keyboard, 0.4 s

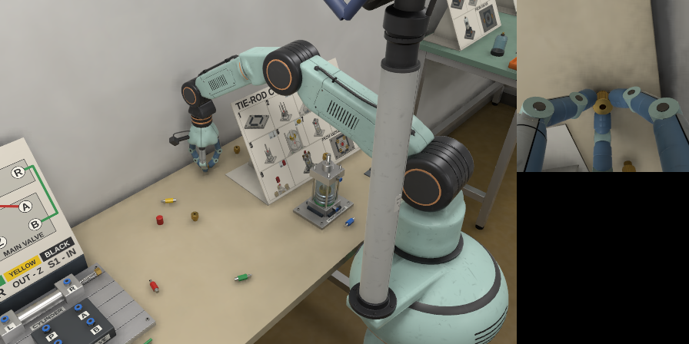R -164 893 1206, 0 100 0, 3 0 100, 14, tips 0 -16 146, 13 8 146, -12 7 146. Base. Camera 916, 0 61 79, 100 0 0

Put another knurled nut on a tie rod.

> d2 r42 s7 q2 x14
